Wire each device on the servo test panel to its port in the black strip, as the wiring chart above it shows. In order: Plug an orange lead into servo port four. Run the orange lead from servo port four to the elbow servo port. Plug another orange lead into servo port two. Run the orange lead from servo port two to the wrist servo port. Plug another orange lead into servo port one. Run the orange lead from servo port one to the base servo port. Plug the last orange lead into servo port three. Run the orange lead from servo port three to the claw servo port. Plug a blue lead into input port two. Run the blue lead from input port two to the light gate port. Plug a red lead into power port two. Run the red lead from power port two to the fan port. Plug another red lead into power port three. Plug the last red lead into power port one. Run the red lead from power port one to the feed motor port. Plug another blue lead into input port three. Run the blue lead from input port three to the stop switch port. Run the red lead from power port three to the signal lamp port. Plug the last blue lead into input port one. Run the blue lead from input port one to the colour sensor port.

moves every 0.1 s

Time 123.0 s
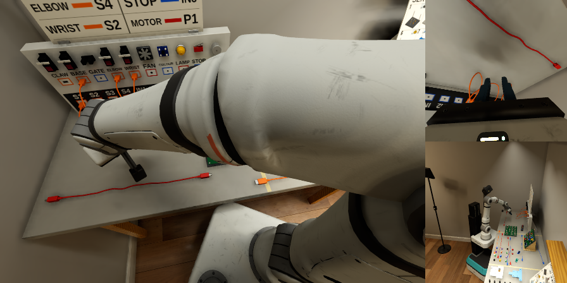C555 R437606312463587533433499425025e534512258 E521556

R542520462497482497500
R545516466497481497500
R547513469498480497500
R548507475498479497500
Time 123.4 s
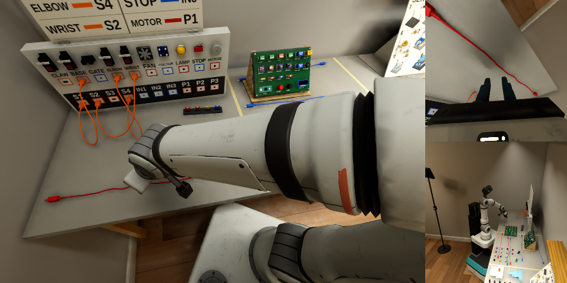C555 R453612299459589521452499412025e550512250 E521556

R549500481499480497500
R550491491499480497500
R549483500500481498500
R546474510500482499500
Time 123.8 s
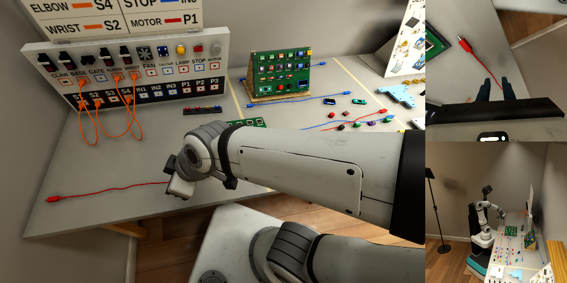C555 R475610293457590507482499402025e564514237 E521556

R546469516501483500500
R546468520501484501500
R548470521500484501500
R551473519500483503500
